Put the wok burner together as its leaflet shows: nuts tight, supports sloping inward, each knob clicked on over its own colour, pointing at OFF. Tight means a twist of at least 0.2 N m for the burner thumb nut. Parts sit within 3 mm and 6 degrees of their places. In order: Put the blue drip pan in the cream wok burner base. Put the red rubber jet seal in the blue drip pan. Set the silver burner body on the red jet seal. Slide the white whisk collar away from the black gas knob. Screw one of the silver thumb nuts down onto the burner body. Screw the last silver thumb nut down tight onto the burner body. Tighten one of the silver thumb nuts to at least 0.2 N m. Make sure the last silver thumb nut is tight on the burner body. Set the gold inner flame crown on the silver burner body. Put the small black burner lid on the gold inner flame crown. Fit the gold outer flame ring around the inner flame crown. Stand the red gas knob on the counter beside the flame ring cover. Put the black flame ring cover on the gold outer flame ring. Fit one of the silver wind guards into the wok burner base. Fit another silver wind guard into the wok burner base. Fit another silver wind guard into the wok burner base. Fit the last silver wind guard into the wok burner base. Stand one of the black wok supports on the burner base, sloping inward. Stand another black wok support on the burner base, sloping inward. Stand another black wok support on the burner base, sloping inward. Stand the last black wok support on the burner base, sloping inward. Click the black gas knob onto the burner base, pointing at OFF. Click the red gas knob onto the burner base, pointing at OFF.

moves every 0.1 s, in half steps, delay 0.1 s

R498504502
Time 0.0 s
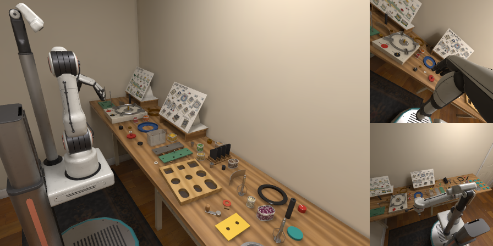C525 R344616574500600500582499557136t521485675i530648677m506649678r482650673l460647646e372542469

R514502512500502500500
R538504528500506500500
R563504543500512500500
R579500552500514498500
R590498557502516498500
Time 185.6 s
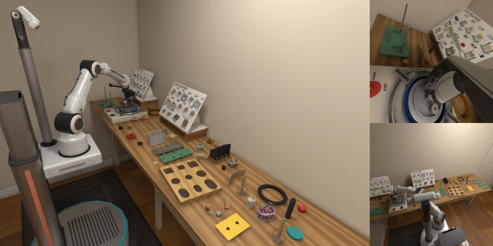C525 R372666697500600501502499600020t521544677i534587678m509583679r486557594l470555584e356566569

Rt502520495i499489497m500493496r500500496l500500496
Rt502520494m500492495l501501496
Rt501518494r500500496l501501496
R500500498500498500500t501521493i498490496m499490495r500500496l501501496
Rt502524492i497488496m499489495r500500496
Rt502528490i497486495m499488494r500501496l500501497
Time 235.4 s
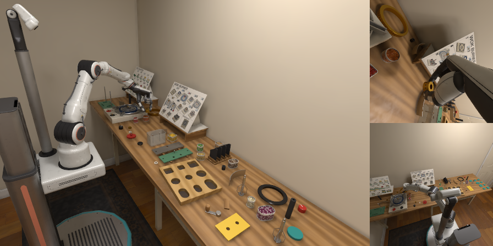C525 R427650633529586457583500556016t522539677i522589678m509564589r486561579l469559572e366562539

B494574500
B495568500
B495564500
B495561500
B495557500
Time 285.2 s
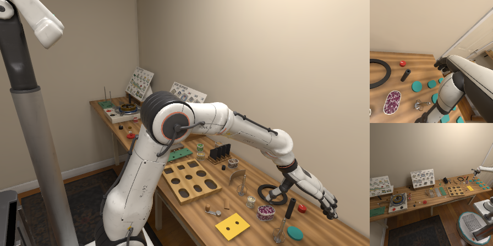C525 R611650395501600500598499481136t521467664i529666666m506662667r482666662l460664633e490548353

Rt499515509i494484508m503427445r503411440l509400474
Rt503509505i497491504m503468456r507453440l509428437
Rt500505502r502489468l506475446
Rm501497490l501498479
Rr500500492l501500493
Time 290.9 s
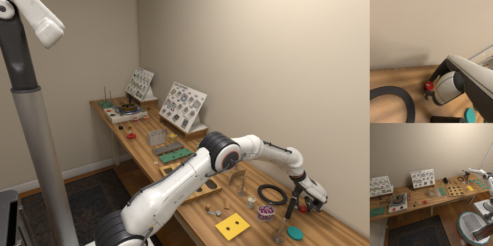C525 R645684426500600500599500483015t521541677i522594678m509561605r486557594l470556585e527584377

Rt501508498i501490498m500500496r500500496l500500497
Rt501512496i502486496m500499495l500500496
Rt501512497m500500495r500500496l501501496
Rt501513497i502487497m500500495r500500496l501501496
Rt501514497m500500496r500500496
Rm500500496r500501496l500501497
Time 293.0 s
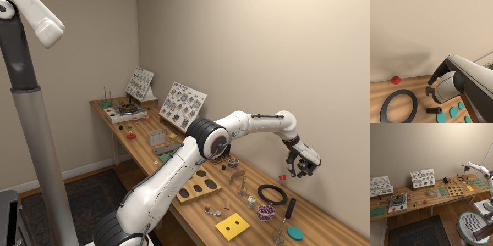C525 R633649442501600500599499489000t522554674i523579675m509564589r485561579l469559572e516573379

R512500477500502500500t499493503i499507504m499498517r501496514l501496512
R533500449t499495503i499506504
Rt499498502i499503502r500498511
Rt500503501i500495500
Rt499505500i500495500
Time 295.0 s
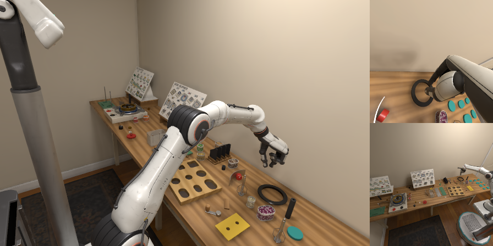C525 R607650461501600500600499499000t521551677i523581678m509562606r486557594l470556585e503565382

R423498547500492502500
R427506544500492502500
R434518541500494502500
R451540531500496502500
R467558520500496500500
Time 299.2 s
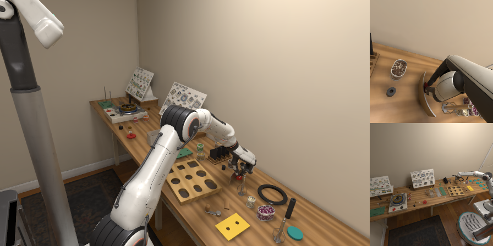C525 R583678477500600500600500508000t521553676i524578677m509562599r486557589l470556580e498569392

R518500497t501503500i500498500m500500496r500501496l500501497
R519502494t501501500m500500496r500501496l500501497
R523504494t501495502i499507502m500500504r500500505l500499504
R525504493
R527506493t501496501m500500505
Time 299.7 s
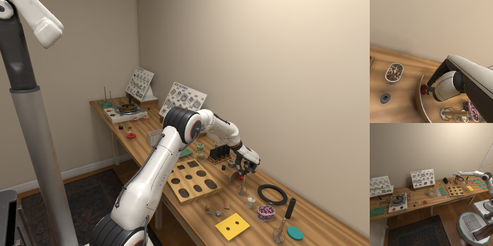C525 R588677477500600500600500508000t521552677i523578678m509562598r486557588l470556579e500570392

R525506493m500500503r500500503l500500502
R525506493m500500503r500500503l500500503
R527504493t500501500m500500503r499500503
R525504493m500500503
R521502494t499499500r500500501l501499501
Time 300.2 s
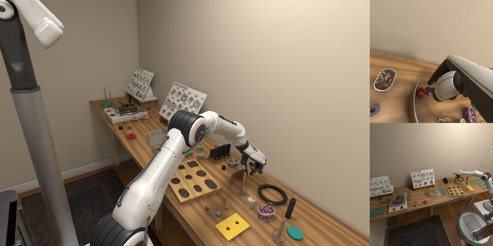C525 R595677476499600500600501508000t523552677i523582678m509562603r486557593l469556584e504573392

R519498494
R517498495t498499500m500500501
R515498495t499500500
R512500498
R508498499
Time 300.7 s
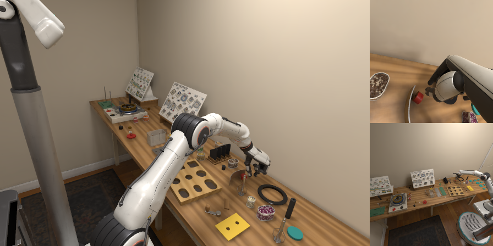C525 R600677476500600500600500508000t521551677i523582678m509562605r486557594l470555584e506576393

R504500497
hold
hold
hold
R498478498502500500500t500495500i499505500
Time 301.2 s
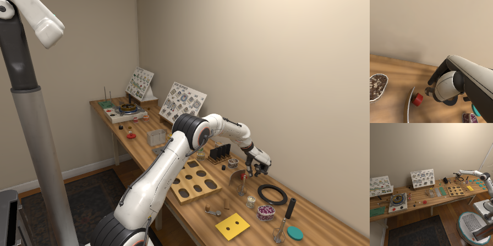C525 R601678476500600500600500508000t521551677i523582678m509562606r486557594l470555584e507576393

R493462497504502499500t500490500i498511500
R487466494510502500500t501485500i499515500
R481486495516502501500t500486500i499514500
R479498494518502501500i500509500
R477500494518504501500
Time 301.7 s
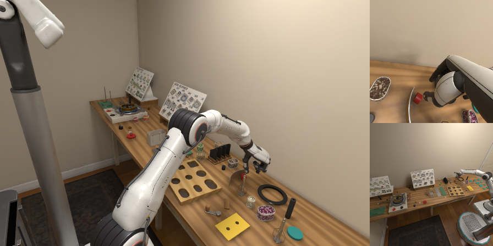C525 R598672476500600509600499506025t521534677i521598678m509562606r486557594l470555585e504571389

R477500494519504503500
R477498496519502503500
R479500496518502501500
R483500495514502501500
R489500496
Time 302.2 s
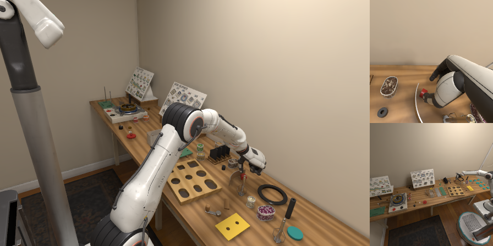C525 R592673476500597526600499504028t521532677i522601678m509562606r486557594l470555585e500564384

R497498496
R499498496500500500500
hold
hold
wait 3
R494518501
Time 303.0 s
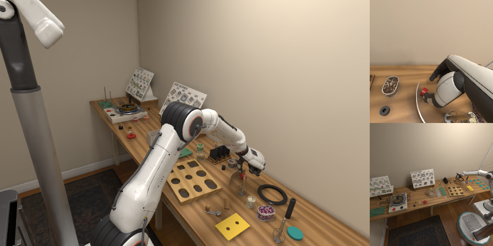C525 R591673476500596527600499503028t521532677i522601678m509562606r486557594l470555585e499563383

R491536504
R492540501
R495532497
R497526496
R500522498
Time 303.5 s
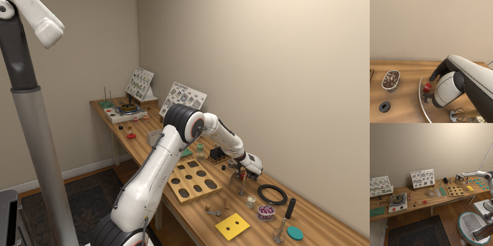C525 R589681477500596527600499503028t521532677i522601678m509562606r486557594l470555585e501566385

R500512498
hold
hold
hold
Rt501504500i500496500
Rt501507500i500494500
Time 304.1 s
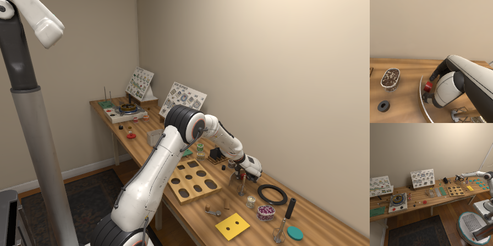C525 R589684477500596527600499503028t521532677i522601678m509562606r486557594l470555585e502567386

Rt500506500i499494500
Rt500505500i500494500
Rt500504500i500494500
Rt500504500i500493500
Rt500502499i500496499
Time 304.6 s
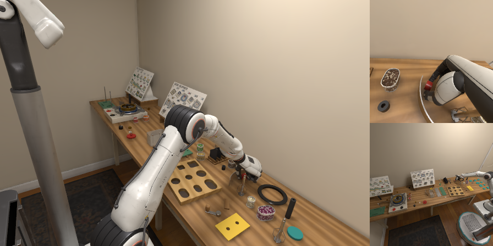C525 R589684477500596527600499503016t521540677i522593679m509562606r486557594l470555585e502567386

Rt500508498i501491497m500500497r500501497l500501498
Rt501514496i502486495m500499495r500500496l501500496
Rt501516496i502486496m500500495r500500496l501501496
Rt501516496i502486496m500500495r500500496l501501496
R502496498m500500495r500500496l501501496
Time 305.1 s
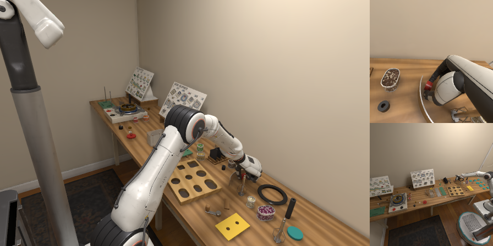C525 R589684477500596527600499503014t521540676i522590678m509561601r486557590l470556581e502567386

R506488499496498499500m500500496r500500496l500501497
R510480500490494500500m500500496r499501496l500501497
R513476502486492499500m500500496r499501496l500501497
R514478501484492499500m500500496r500501496l500501497
R514482499479490498500m500501496r500501497l500501497
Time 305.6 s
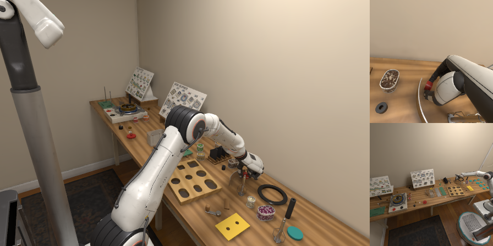C525 R592681477499598521600499507014t521541676i522590678m509562594r486558584l470558575e502568387

R514490499479488496500
R514492499479488496500m500502498r499502498l500501499
R514490499479490496500
R512490500479490494500
R510492500479488494500
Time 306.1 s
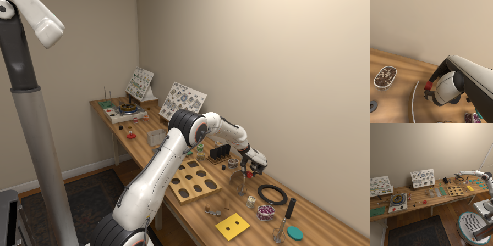C525 R596678476501600501599499517015t521541676i522590678m510564589r486560580l469559572e504572391

R512492500479488496500
R514492497479490496500
R512494498479490494500
R512496498478488492500
R512498500480488491500
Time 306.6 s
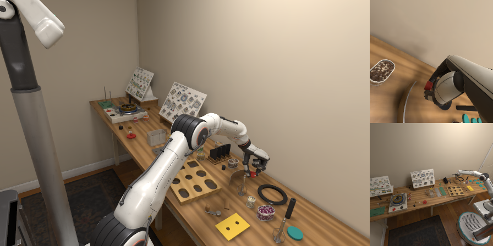C525 R599677475506598481596499527015t521541676i522590678m510564589r486560580l469560572e506578396

R512504498480490491500
R511504496480490490500
R509504496480488490500
R509504496480488490500
R509506496480490490500
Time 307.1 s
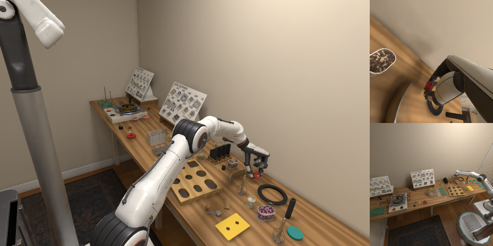C525 R603677474517591463592498538015t521541676i522590678m510564589r486560580l469560572e506584400

R510506498479490488500
R509506496480490490500
R509506496480488490500
R510504498482488489500
R510506498482488489500
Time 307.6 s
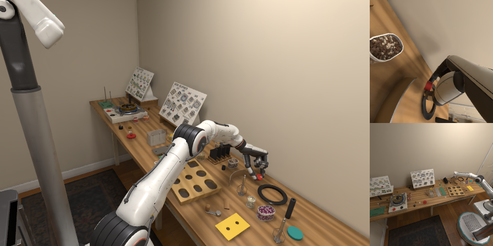C525 R607679473530580449588497548015t521541676i522590678m510564589r486560580l469560572e506591405

R509506496480490490500
R509508494480490490500
R509510494482490489500
R507518495488492492500
R503526495493496497500
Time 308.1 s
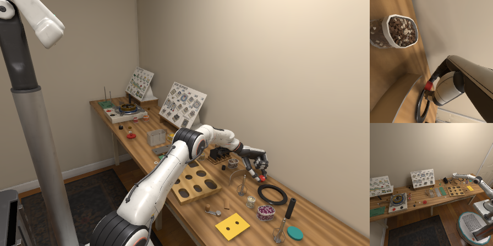C525 R611681472543567439582499557015t521541676i522590678m510564589r486560580l469560572e506596408

R499518496
hold
hold
hold
R498502498t502514497i502488497r500502499
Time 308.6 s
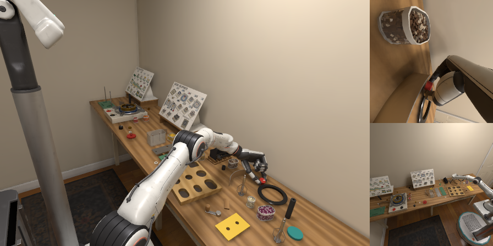C525 R611684472545564438581500558015t521541676i522590678m510564589r486560580l469560572e506599409

R496506501t502512497i501490497
R496506503t502510498i501491498
R496506503t502509498i501492498
R496506501t502508498
R496506501i501493498
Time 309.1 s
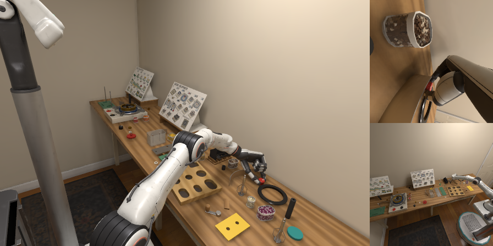C525 R610685473545564438581500558015t521541676i521591678m510564589r486561579l469560572e506600410

Rt502507499
hold
Ri501493499r500500501
Ri501494499
Rt502505499i501495499
Rt501502500i500498500r500500499
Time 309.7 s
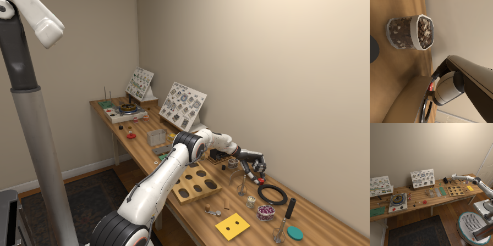C525 R610686474545564438581500558016t520541677i522591678m510564589r486561580l469560572e506601410

R500500498t500499500i500500499
R499498496t500499500i500501500
R499496496t500498500i500502500
R499494496t500498500i500502500
R500488498t501495500i500505500m500499502r500499502l500499502
R498472502502500502500t501495500i500506500m499501505r500498506
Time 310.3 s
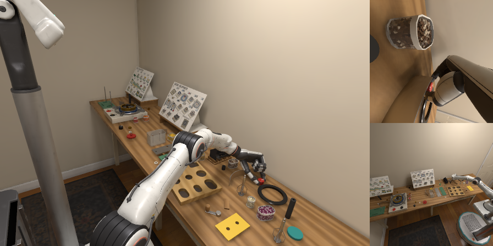C525 R610686473545564438581500558020t520537677i521594678m510564589r486561579l469559572e506600410

R497456505507502503500m499498509r500498505l501497507
R498456500514504508500r500498509l501499504
R501466496516506511500m500500504l501498507
R504470491519506513500m500500503r500499507l501499506
R504474491521508512500m500500503r500500503l501498504
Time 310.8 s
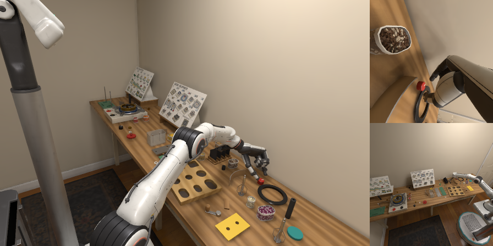C525 R609677474539573443583499555027t521533677i522600678m509563599r486558591l470556581e506595407

R504478489520510510500m500500503r500500502l500500502
R502484489520512509500m500500503l500500501
R502490487518514507500m500500503
R501492486518514507500m500500503
R501494486520514507500m500500503
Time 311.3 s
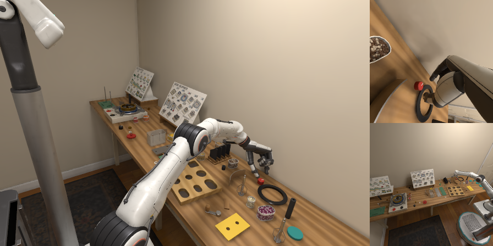C525 R610674473527585454589497546027t521533677i522600678m509562603r486557594l470555584e507588402

R502494487520516507500
R501494486520518509500
R501496486522518508500
R501494484521518506500
R501494484522518508500
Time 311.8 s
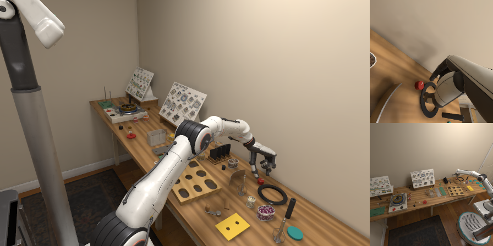C525 R610673471514594468595496531026t521533677i522600678m509562606r486557594l470555584e509584398

R503496481524518508500
R503496481524520508500
R499496482524524508500
R501496482521528506500
R499496482515532503500
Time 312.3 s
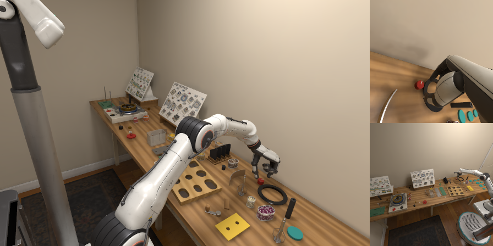C525 R609673468503599488599498510026t521533677i522600678m509562606r486557594l470555584e509578393

R497496486508536501500
R498498488504538499500
R498500488502538500500
R498500488502538500500
R498498488502538500500
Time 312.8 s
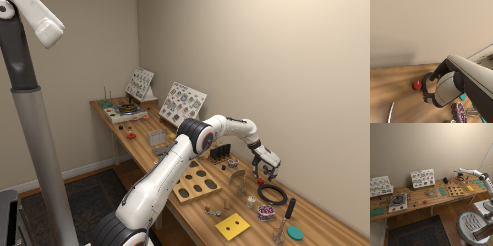C525 R609673465500600495597499475026t521533677i522600678m509562606r486557594l470555584e510581394

R498498488502538500500
R498498488502538500500
R498498488500538500500
R496500489500536500500
R496500491502534500500
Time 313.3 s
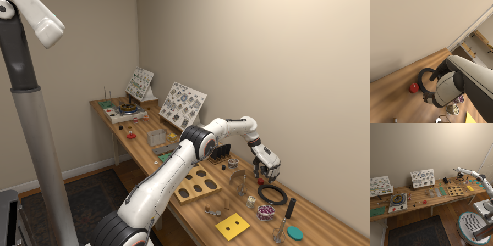C525 R609673462500600498582499442026t521533677i522600678m509562606r486557594l470555584e513589399

R496500491502532500500
R498498490500526500500
R499500492500518500500
R499500494
R499498494498502500500
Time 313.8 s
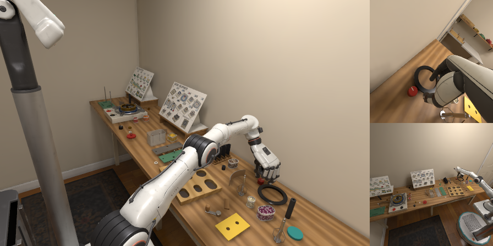C525 R609673461500600501565500424026t521533677i522600678m509562606r486557594l470555584e516600402

hold
hold
hold
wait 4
Rt500499500i499502500
Rt500489502i499514502
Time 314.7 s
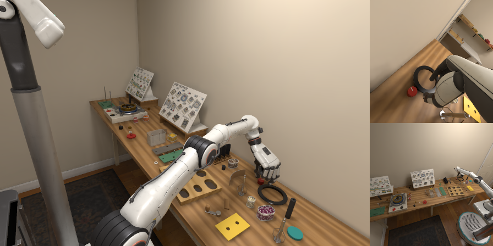C525 R609673461500600500565500424027t521533677i522600678m509562606r486557594l470555584e516601403

Rt500472502i499528502
Rt501464500i500540498
Rt501466497i501528497
Rt500478496i501517496
hold
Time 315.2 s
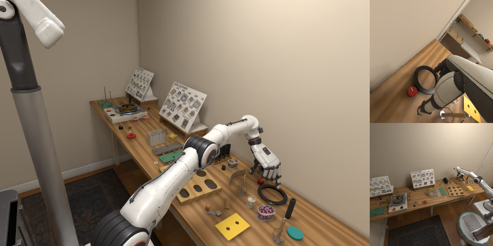C525 R609673461500600500565500424092t522490677i521644678m509562606r486557594l470555584e516601403

hold
Rt500499500
hold
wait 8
R495512495t500510502i500495501
R493524493t500515502i500489501
